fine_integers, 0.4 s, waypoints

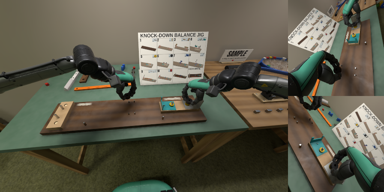R 448 -252 77, 1 -1 -100, 89 45 0, 22, tips 14 28 124, 24 65 125, 6 65 125, -10 43 56, -22 42 51. L 472 34 107, 0 1 -100, -64 77 1, 22, tips 15 -28 124, 24 -64 125, 6 -66 125, -10 -42 58, -21 -41 53. Base. Head -5 38. Camera 146 -8 434, 69 -7 -72, -9 -100 1
44782,-25191,7696,16415,26678,-23,2217,1448,2761,12409,2370,6453,12488,610,6504,12469,-1018,4303,5621,-2213,4167,5095,47156,3360,10736,10747,-29499,-104,2242,1530,-2752,12415,2377,-6392,12519,630,-6596,12515,-964,-4186,5839,-2139,-4084,5304,0,0,0,-882,6623

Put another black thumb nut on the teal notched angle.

44802,-25186,7299,16418,26679,-35,722,1514,3965,12109,2266,5871,12314,610,6006,12288,-1033,4309,5638,-2166,4188,5123,47141,3383,10744,10746,-29499,-104,720,1514,-3578,12232,2343,-6087,12417,619,-6136,12345,-1064,-4265,5686,-2141,-4193,5079,6,20,1,-876,6621
